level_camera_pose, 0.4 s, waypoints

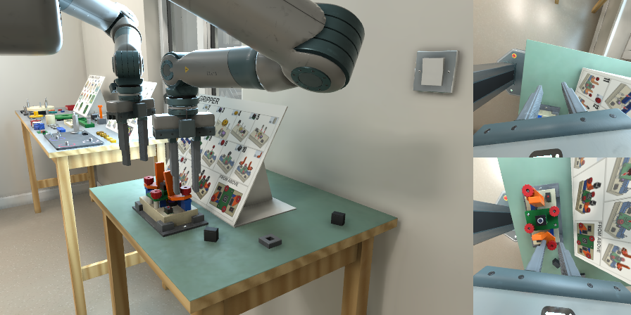R -115 277 788, 0 100 -1, 94 0 33, 32. L -287 268 1006, 0 100 0, 58 0 81, 50. Base. Camera 367, 0 25 97, 100 0 0
R471569447500600499594500533032 L428567501500600500558500581050 B500500500

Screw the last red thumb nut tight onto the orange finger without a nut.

R471569447500600500534500594039
